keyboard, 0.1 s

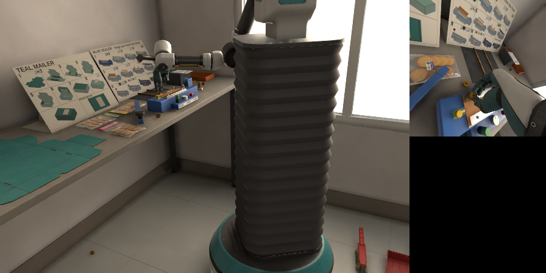R -239 407 1600, -1 100 0, -29 0 96, 6, tips 10 38 122, 23 60 125, 6 59 125, -10 40 62, -22 40 56. Base. Camera 1277, -2 38 92, 100 5 0

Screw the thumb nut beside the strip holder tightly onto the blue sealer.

> e11 z8 thumb 0 -4 0 index 0 3 0 middle 0 4 0 ring 0 0 2 little 0 0 1
